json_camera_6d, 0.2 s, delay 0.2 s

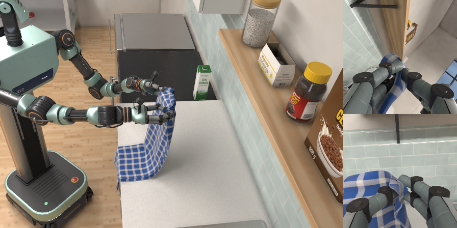R -9 -3 1322, 98 -3 17, 15 69 -71, 0, tips 0 -8 146, 12 6 148, -12 5 147. L -37 -103 1464, 59 19 -79, -67 -43 -60, 0, tips 0 8 146, 12 -3 148, -12 -4 146. Camera 2194, 9 -73 -68
{"right": {"position": [-0.009, -0.003, 1.322], "rotation": [0.093, -0.728, -0.680, 0.148, 0.685, -0.713], "gripper": 0.000, "thumb": [0.000, -0.008, 0.146], "index": [0.012, 0.006, 0.148], "middle": [-0.012, 0.005, 0.147]}, "left": {"position": [-0.037, -0.103, 1.464], "rotation": [0.451, -0.884, 0.124, -0.672, -0.428, -0.604], "gripper": 0.000, "thumb": [0.000, 0.008, 0.146], "index": [0.012, -0.003, 0.148], "middle": [-0.012, -0.004, 0.146]}}

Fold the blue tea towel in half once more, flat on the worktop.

{"right": {"position": [-0.011, 0.032, 1.354], "rotation": [0.092, -0.728, -0.679, 0.146, 0.685, -0.714], "gripper": 0.000, "thumb": [0.000, 0.011, 0.136], "index": [0.012, -0.010, 0.140], "middle": [-0.012, -0.010, 0.140]}, "left": {"position": [-0.036, -0.070, 1.497], "rotation": [0.517, -0.854, 0.055, -0.634, -0.425, -0.646], "gripper": 0.000, "thumb": [0.000, -0.011, 0.136], "index": [0.012, 0.012, 0.140], "middle": [-0.012, 0.008, 0.140]}}
